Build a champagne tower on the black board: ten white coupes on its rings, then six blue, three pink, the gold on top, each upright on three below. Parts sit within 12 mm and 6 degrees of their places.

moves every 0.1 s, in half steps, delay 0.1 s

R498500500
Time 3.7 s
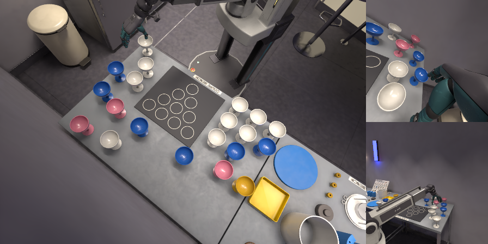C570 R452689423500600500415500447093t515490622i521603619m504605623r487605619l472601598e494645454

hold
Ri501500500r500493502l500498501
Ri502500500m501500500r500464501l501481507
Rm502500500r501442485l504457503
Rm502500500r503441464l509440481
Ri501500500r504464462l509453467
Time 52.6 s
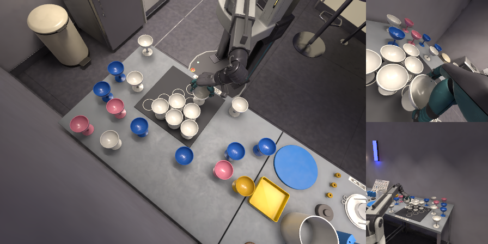C570 R532707364499600498408500538082t515499622i524598621m506595623r492529564l483531557e564660382

R470524511500508502500
R487512505
R496504501
hold
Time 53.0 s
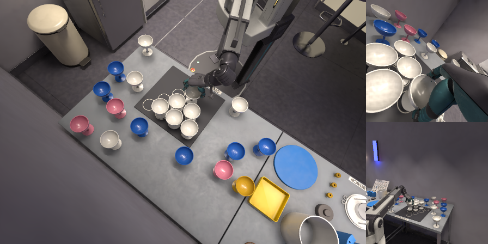C570 R527711366498600498410499543082t515499622i524598621m506595623r492529564l483531557e561664382

R498500500
hold
R498502500
R498510500
R500520500498502499500
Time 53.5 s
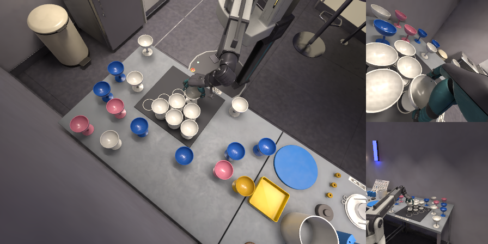C570 R527712366498600498410499543082t515499622i524598621m506595623r492529564l483531557e561664382

R499528502
R497530503500500500500t500507501i500497501m500496501r500500499
R497524503t500502500i500499500m500499500
R498514500t500499500i500501500m500501500r499500500
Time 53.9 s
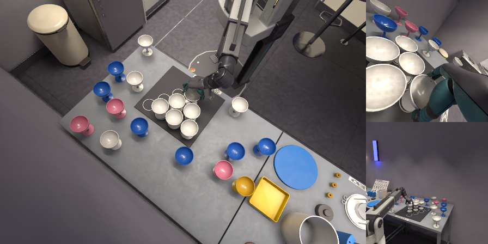C570 R527718366498600498410500544083t515499622i524599621m506596623r492529564l483531557e561669383

Rr499500500
Ri500501500m500501500r500500499
Rt500499500i500501500m500501500r500500499
Rt500497500i500502499m500503500
Rt500496500m500504500
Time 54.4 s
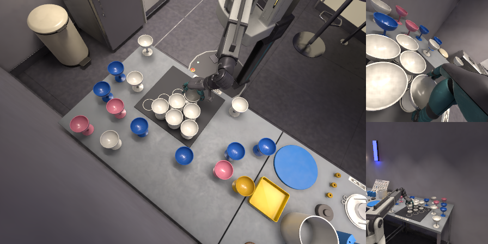C570 R527719366498600498410499544087t515497622i524600620m506597623r492529565l483531557e561670383

Rt500496500m500505500r500500503l500500502
Ri500501500m500504500l500499506
R497490503r500502509l500501507
R497476505t500498500i499501500m500502500l500501509
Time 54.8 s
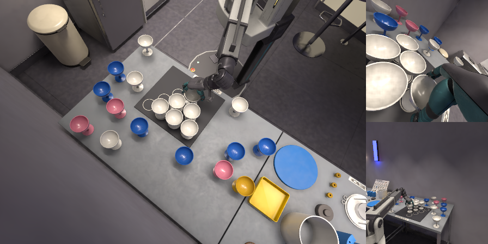C570 R527718366498600498410500544093t515492622i524602620m506603623r492529568l482530560e561670383

R492456508500494500500t500498500i499501500m500502500r499501506l500501507
R485440516500488500500t500498500r499501503l500501505
R471428535500482498500i500501500r500501503
R455430555500480498500l500501502
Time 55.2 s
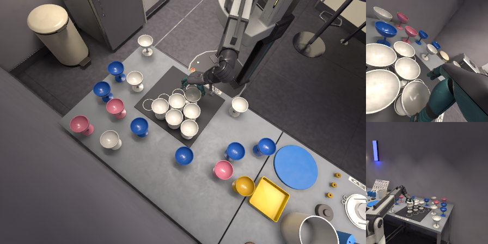C570 R525708368499600498407500538093t515490622i524603619m506605623r491531576l482532568e560663385

R443444573500478500500r500500501l500501502
R435462583502476501500
R430478588502476501500
R428492586500478500500
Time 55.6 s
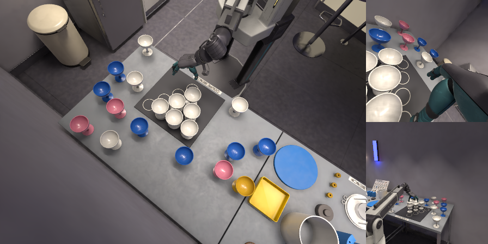C570 R511697387500600498402500519093t515490622i524603619m506605623r491531578l482532570e549652408

R428500586500478500500
R426504587500478500500
R428510586502478501500
R430514586502478501500
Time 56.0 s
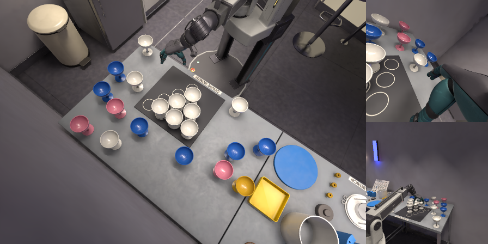C570 R496698405500600499400500503093t515490622i524603619m506605623r491531578l482533570e537653429

R430518586500478500500
R428520586500478500500
R430522586500478502500
R431524586500478502500
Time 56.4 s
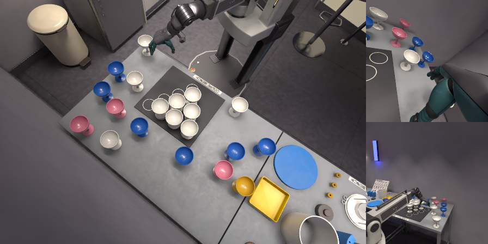C570 R481702423501600499401501485093t515490622i524603619m506605623r491531578l482533570e525657448

R430524588500478502500
R430524588500478500500
R432526588502478500500
R433526583502478501500
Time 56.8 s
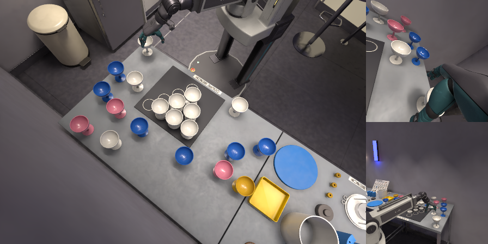C570 R466707442501600499405501469093t515490622i524603619m506605623r491531578l482533570e512661467

R444524568500482502500
R456522551500488502500
R474516531
R489512515
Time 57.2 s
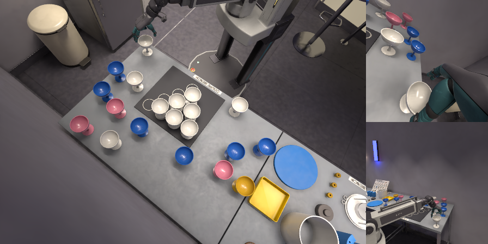C570 R457712453500600500408500460093t515490622i524603619m506605623r491531578l482533570e504665477

R497506505
R498502500500500500500
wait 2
R498500500
hold
R498506499
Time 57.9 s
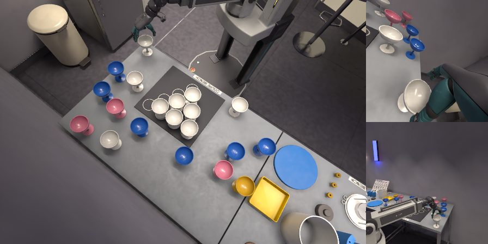C570 R457712454500600500408500460093t515490622i524603619m506605623r491531578l482533570e504665478

R497520497
R499530496t500502500i500499500m500499500
R500534500t500507501i500497501m500497500r500499498l501500499
R500528502t500501500i500499500m500499500r500500499l500500501
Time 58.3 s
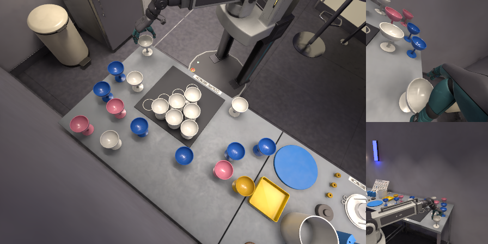C570 R457718453500600500408500460093t515492622i524602620m506604623r491531578l482532570e504670477

R499518502t500502500i500497501m500496500
Rt500504499i500495501m500494500
Rt500509499i500492502m500491500
Rt500510500m500495500
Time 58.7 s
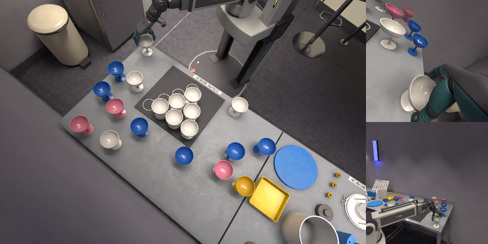C570 R457720453500600500408500460084t515497622i524597621m506597623r491531578l481532570e504671478

R498502499t500499500i500494502m500495500
Rt500502500i500487502m500499500
R498496500t500508501i500485502m500497500r500499498l501500498
R500490500t501514501m500496500r500499496l502499496
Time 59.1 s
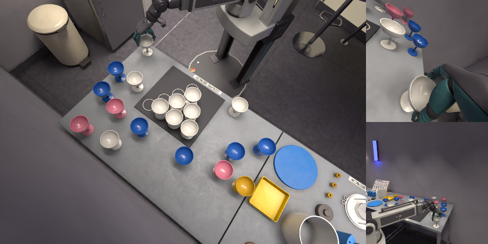C570 R457720453500600500408500460082t515496622i525593622m506594623r491531578l482532570e504671478

R503478493t501513501i499490501r500499496
R509464484m500498500r500499496l502499496
R523454466r500499496l502500496
R542454441
